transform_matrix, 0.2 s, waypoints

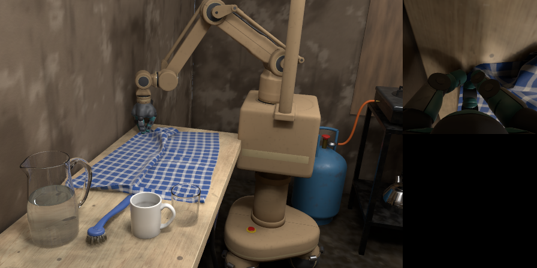R 572 232 21, 0 0 -100, -90 44 0, 9, tips 0 -17 119, 12 7 121, -12 7 121. Camera -14 1713 592, 20 -91 -35, -97 -23 4
matrix: -0.443 -0.896 -0.002 0.572 -0.896 0.443 0.000 0.232 0.001 0.002 -1.000 0.021; gripper: 0.009; thumb: 0.000 -0.017 0.119; index: 0.012 0.007 0.121; middle: -0.012 0.007 0.121

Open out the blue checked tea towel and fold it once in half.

matrix: -0.396 -0.918 0.002 0.582 -0.918 0.396 0.007 0.224 -0.007 0.001 -1.000 0.021; gripper: 0.012; thumb: 0.000 -0.017 0.120; index: 0.017 0.010 0.123; middle: -0.017 0.010 0.123
